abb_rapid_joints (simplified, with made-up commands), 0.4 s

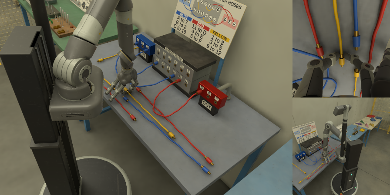R joints -53 44 0 131 -63 -5 -83, 291 334 23, 3 14 -99, -92 -38 -8, 11, tips 0 -17 176, 30 125 157, 0 18 177, -30 123 158. Torso joints 866. Base. Camera 228 -830 1026, 11 73 -67, 99 -10 5
MoveAbsJ [-53.2,43.7,-0.3,130.9,-63.5,-4.6,-83.5], v10, fine, tool0;
g_MoveTo 11.0;
Set_thumb [0.0,-16.7,176.3];
Set_index [30.3,124.9,156.7];
Set_middle [0.0,17.7,176.7];
Set_ring [-30.3,123.1,158.5];
Set_torso [866.4];
Set_base [0.0,0.0,0.0];

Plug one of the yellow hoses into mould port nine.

MoveAbsJ [-56.3,44.2,-3.1,130.7,-61.3,-6.2,-83.6], v40, fine, tool0;
g_MoveTo 0.0;
Set_thumb [0.0,7.7,163.3];
Set_index [30.3,117.8,162.8];
Set_middle [0.0,-16.9,158.7];
Set_ring [-30.3,116.9,163.6];
